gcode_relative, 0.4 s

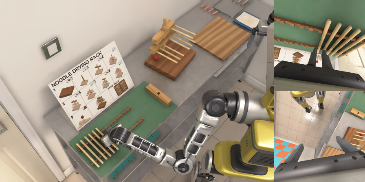R 340 29 445, 0 0 -100, 0 100 0, 110. L -9 671 67, 33 47 -82, -82 57 -1, 17. Base. Camera -570 426 1253, 58 10 -81, 17 -99 0

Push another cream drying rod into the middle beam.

T2 G91 G1 X-0.4 Y0.0 Z-1.6 A0.3 B0.3 C-0.1 S17.0
